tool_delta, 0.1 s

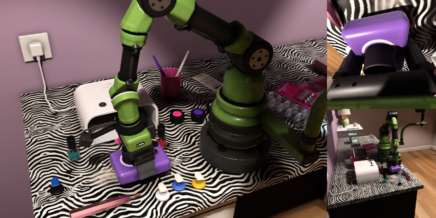R -54 537 573, 12 99 6, -40 0 91, 85. Camera 588, 0 57 82, 100 0 0

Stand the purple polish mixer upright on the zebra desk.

R490503506501499502490
